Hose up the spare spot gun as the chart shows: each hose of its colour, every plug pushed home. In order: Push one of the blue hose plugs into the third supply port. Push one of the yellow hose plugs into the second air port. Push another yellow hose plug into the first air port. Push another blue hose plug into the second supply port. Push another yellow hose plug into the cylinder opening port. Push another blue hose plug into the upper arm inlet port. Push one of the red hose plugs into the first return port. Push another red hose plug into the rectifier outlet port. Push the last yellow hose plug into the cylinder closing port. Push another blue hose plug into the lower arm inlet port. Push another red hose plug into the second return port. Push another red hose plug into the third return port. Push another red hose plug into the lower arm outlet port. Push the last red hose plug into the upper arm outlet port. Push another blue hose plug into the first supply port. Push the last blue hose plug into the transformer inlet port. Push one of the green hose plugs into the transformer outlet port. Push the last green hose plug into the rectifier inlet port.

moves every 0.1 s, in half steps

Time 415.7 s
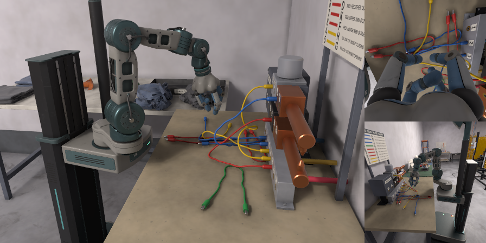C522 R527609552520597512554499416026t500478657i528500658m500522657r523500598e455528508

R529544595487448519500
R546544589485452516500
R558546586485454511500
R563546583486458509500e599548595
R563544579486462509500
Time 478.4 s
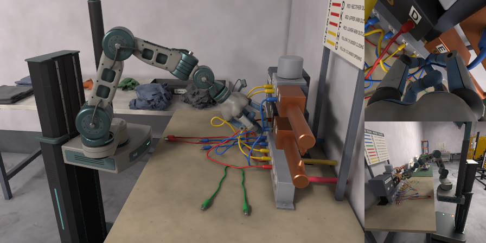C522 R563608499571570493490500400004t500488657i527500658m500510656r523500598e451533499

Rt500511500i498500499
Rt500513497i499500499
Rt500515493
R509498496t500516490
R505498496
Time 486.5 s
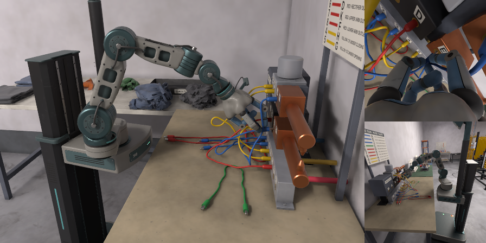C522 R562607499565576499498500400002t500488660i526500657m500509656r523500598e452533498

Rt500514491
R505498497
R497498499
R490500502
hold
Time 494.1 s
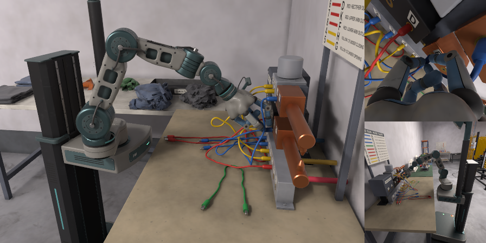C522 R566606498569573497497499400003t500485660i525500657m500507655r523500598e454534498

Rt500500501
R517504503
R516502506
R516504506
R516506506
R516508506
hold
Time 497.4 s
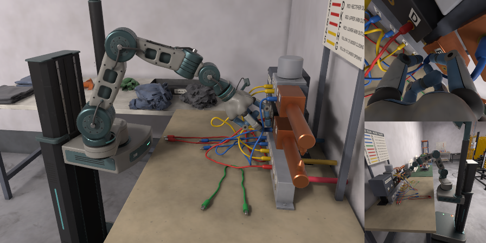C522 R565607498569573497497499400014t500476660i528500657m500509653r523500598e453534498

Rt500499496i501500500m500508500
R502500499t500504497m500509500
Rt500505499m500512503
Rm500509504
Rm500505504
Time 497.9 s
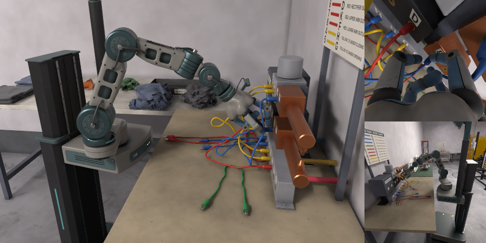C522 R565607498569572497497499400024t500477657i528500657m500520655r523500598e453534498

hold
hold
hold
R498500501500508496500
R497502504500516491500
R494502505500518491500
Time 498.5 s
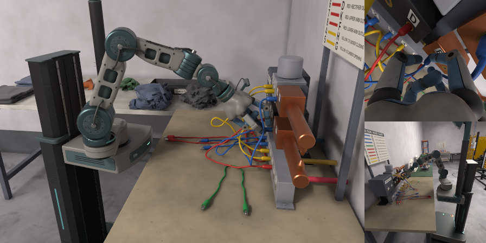C522 R565607499571570493491499400025t500478657i528500657m500521657r523500598e452534499

R495500504500518491500
R496500502
R499500503501504497500
hold
hold
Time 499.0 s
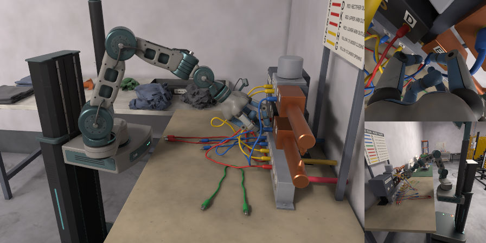C522 R564607499573567488483501401025t500478657i528500657m500521657r523500598e451533501

Rt500511500m500492500
Rt500513500
Rm500491499
Rm500489497
Rm500489496
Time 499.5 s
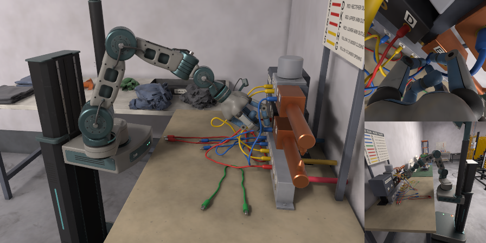C522 R564607499573567488483501401004t500490658i528500657m500512657r523500598e451533501

R501500497t500502499
Rt500503499m500488494
Rt500504498m500485492
Rt500505498m500484491
Rt500507497m500484490
Rt500508496m500484490
Rt500509496
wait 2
R508502498
R514502498
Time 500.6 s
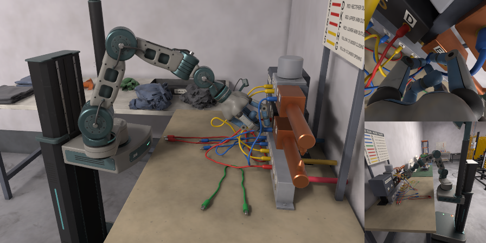C522 R564607499573567488483501401000t500490658i528500657m500509656r523500598e452533501

R521502497t500501499m500492495
R526502494m500487492
R534502493499500498500t500502498m500484490
R537502494t500503498m500484490
R540500495t500506498
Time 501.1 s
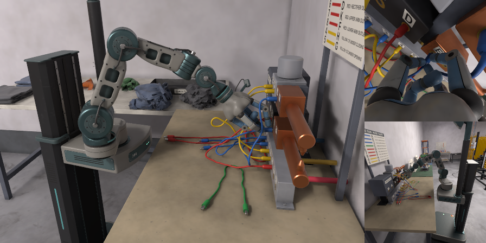C522 R565608498572568488483500401001t500488657i528500657m500508655r523500598e454534501

R541502494t500509498
hold
R508506498501500502500
hold
Rt500501499m500492497
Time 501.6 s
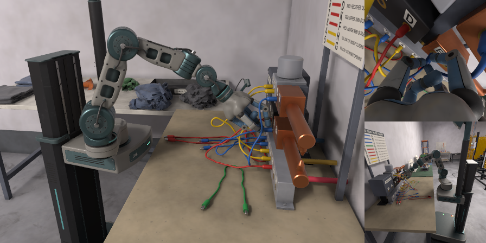C522 R565608499571569488483500401001t500490658i528500657m500510655r523500598e453534501

Rt500502498m500489496
Rt500503498m500490497
R512506497t500506497m500490496
Rt500509496m500488495
R509506500t500512495m500487493
R507504501
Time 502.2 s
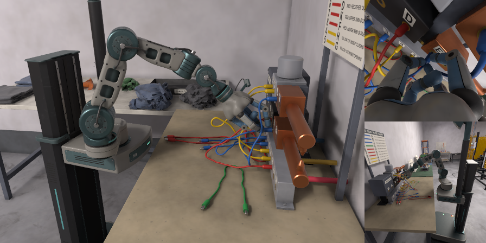C522 R565607498571569488483500401001t500487658i528500657m500507656r523500598e453534501

R507504501
R504504500
hold
R503502501
R500502500t500504498m500492495
R500502500t500506496m500490493
R498502501499500498500t500508495m500488492
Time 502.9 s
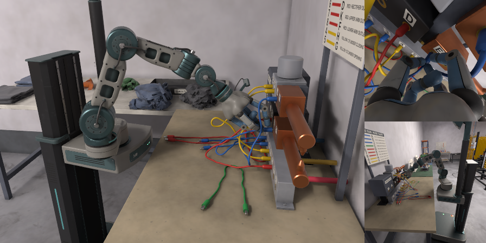C522 R564607499571569488483500401001t500488659i528500657m500508656r523500598e452533501

R496502502498500496500t500511494m500486491
R495500503t500513493m500484490
R493500503500500496500t500515492
hold
R495500503t500503499m500495497
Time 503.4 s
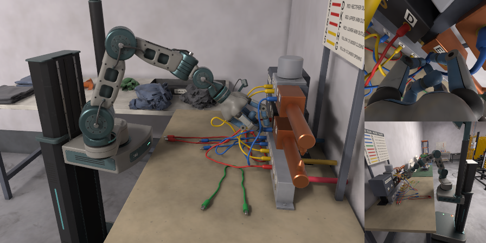C522 R564607499574566487483500401000t500489658i528500657m500507655r523500598e451533501

Rt500504499m500491495
Rt500506498m500488493
Rt500509497m500485491
Rt500492499m500508500
Rt500489498
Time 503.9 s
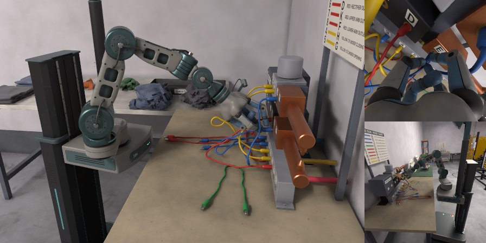C522 R563607499574566487483500401002t500488659i528500657m500508656r523500598e451533501

hold
Rt500490499m500511502
Rt500496500
Rt500500501
Rm500503501
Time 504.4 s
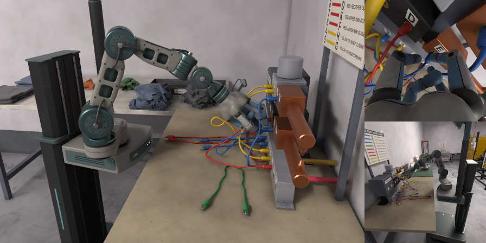C522 R563607499574566487483500401026t500475657i528500657m500521657r523500598e451533501

hold
Rt500501500
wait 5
R499500498
hold
hold
R502500499
R504500500501502502500
hold
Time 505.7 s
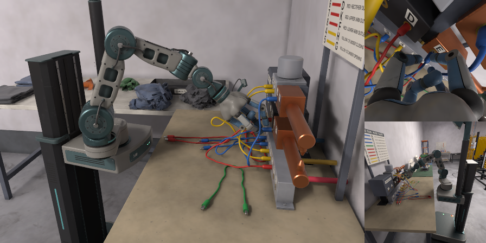C522 R563607499573567487482500402025t500477658i528500657m500521657r523500598e451533501

hold
hold
Rt500511500m500492500
Rt500513500
Rm500491499
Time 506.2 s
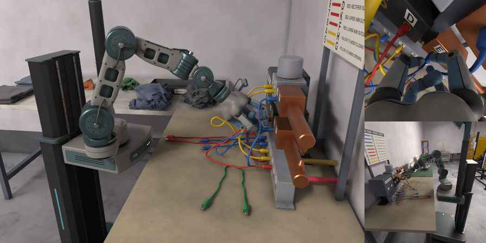C522 R563607499573567487482500402009t500487658i528500657m500515657r523500598e451533501

Rm500489497
Rm500489496
hold
Rt500503498m500493497
Rt500505497
Rt500506497
Rt500508496
Rt500509495
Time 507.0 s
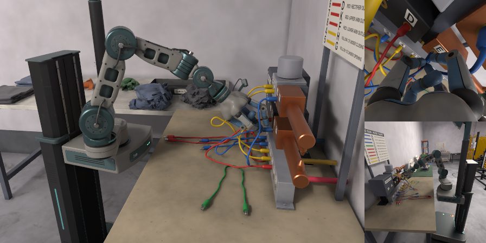C522 R563607499573567487482500402002t500489658i528500657m500509656r523500598e451533501

Rt500511495
Rt500512494m500489494
R502500499t500512494m500485491
R505500497t500512494m500484490
R514500496t500513493
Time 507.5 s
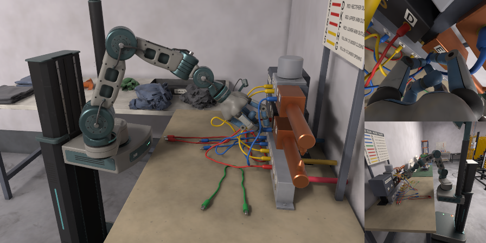C522 R564607499573567487482500402000t500490658i528500657m500509656r523500598e452533501

R520498495m500484490
R526498494
R534496493499500498500t500513493
R539496493
R540496492
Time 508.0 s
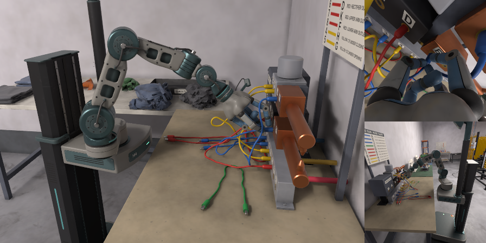C522 R566607499572568487482500402000t500491657i528500657m500510656r523500598e454534501

R539498493t500499500m500489496
hold
Rt500499501m500490497
Rm500490496
Rt500504500m500489496
Rt500508498m500489495
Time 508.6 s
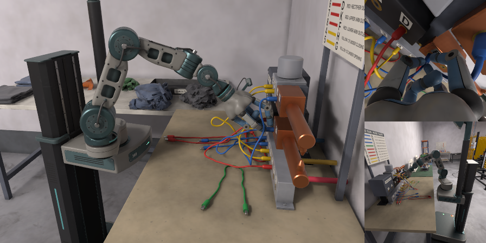C522 R566606498572568487482499402002t500487659i528500657m500508656r523500598e455534501

hold
R525504497
R519504498
R511504499
R503506501
R496506502
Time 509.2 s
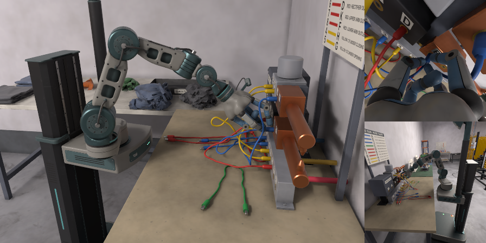C522 R566607498573567487482500402001t500488660i528500657m500508656r523500598e454533501

R494506501t500504496m500492494
Rt500507494m500489493
Rt500507493m500488492
Rt500511491m500485490
Rt500515490m500484489
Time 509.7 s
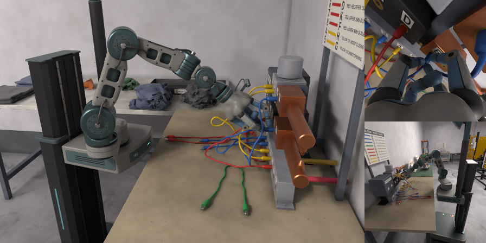C522 R566607498573567486482500402001t500487658i528500657m500506655r523500598e453533501

Rm500489493
Rt500495496m500508500
Rt500489497
R495500503t500489497
Rt500491503m500509501
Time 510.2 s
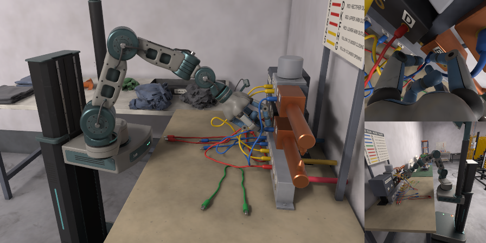C522 R565607499573567487482500402015t500479653i528500657m500512654r523500598e453533501

Rt500498504m500511503
Rt500501503m500509503
Rt500502502m500505503
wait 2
Rt500501500m500501501
hold
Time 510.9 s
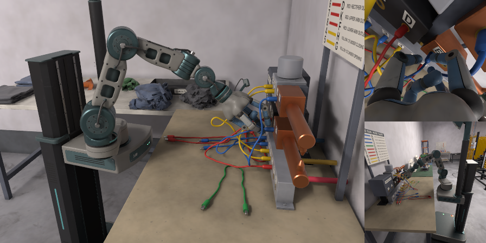C522 R565607499573567487482500402025t500478658i528500657m500521657r523500598e453533501

hold
R492494502
R480484505
R464470512
R449462519
R438462527
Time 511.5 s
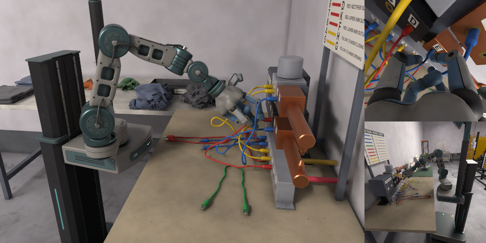C522 R558602501573567487482500402025t500478658i528500657m500521657r523500598e444531501

R427468532
R420476533
R414486529
R413492527e428496487
R412494525e431498479
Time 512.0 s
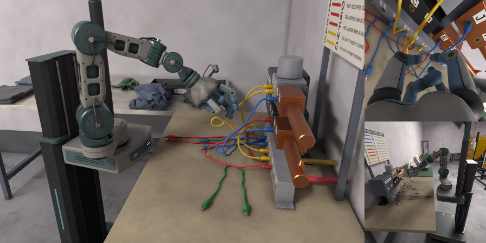C522 R537596509574566487482500402025t500478658i528500657m500522658r523500598e425528498

R413496527500496504500e440502466
R420498526502492508500
R434504524501480522500
R448510526501464535500
R469516528498448547500
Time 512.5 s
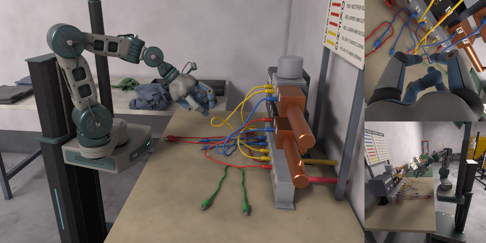C522 R517596516565576498497499400025t500478658i528500657m500522658r523500598e412529491

R481518531493436556500
R487522533487428557500
R486526535482422552500
R485528538478418543500
R482532542476416533500
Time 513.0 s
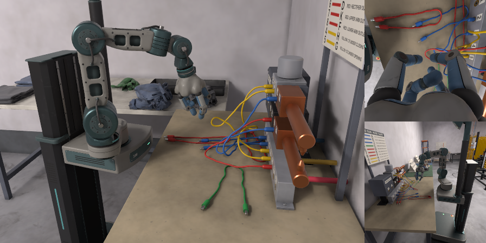C522 R511603526519597513559499420025t500478658i528500657m500522658r523500598e430528497

R479534545476414524500
R477534546481410516500
R474534548488408508500
R473536546493408503500
R473536546497408499500
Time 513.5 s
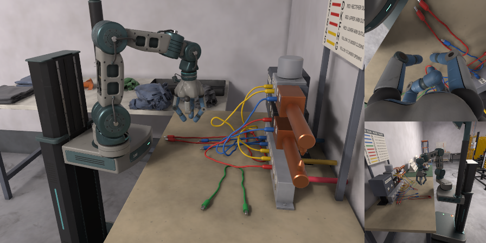C522 R504612537500600503599500490025t500478658i528500657m500522658r523500598e443529501

R473536546500408500500
R473536546500406500500
R473536546500406500500
R473536546501408502500
R473536546501410502500
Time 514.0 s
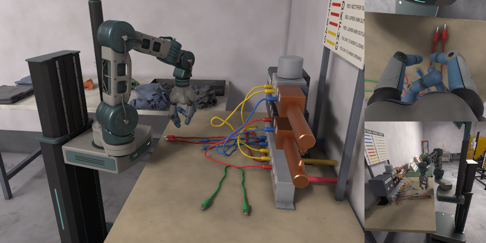C522 R497622550497600502572500569025t500478658i528500657m500522658r523500598e448529505

R475538540500418500500e516504526
R479542532502432499500
R485544520502454499500
R494546511500474500500
R496536506500490500500
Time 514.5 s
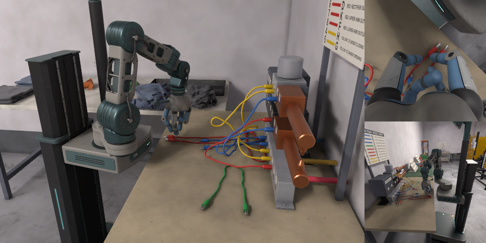C522 R492634557497600500526501596025t500478658i528500657m500522658r523500598e454530512

R498522501
R499510498
hold
R500500500
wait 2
Rt500504500i510500500m500496500
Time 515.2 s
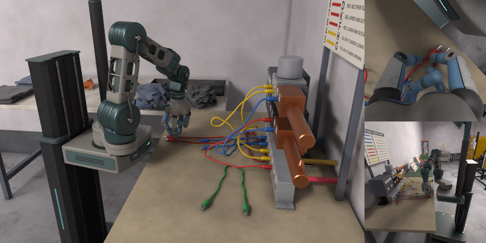C522 R492637557497600501526500597025t500478658i528500657m500522658r523500598e455530513

hold
Ri510500500
Ri511500500
hold
hold
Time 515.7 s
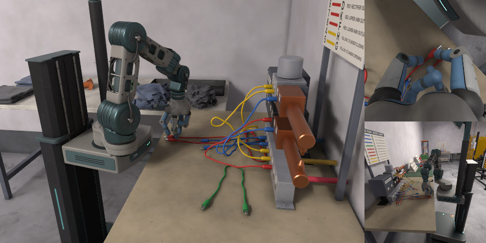C522 R492637557497600501526500597017t500482658i543500657m500518658r523500598e455530513

hold
hold
hold
R498504501
R495510504
R492516506
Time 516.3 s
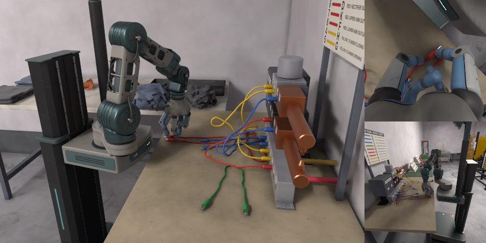C522 R492638558497600501526500597017t500482658i545500657m500518658r523500598e455530513

R492520506
R493520503
R496518502
R499512503
R500508500i499500500
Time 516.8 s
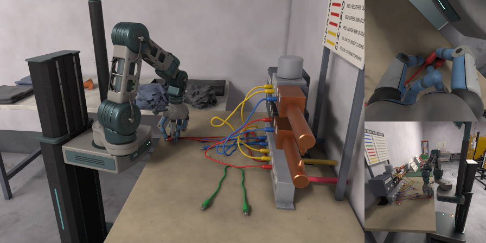C522 R490642559497600501526500597017t500482658i546500657m500518658r523500598e457531516

R502506499i498500500
R502506499500500500500i496500500
Ri495500501
R502504499i494500501
Ri493500501
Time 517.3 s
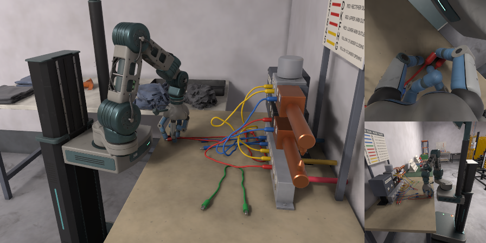C522 R490642559495600501526500597017t500482658i546500658m500518658r523500598e457531516

Rt500509500i496500500m500489497
hold
Ri496500499m500489497
Rt500505499i496500498m500492497
Rt500506498i495500498m500487494
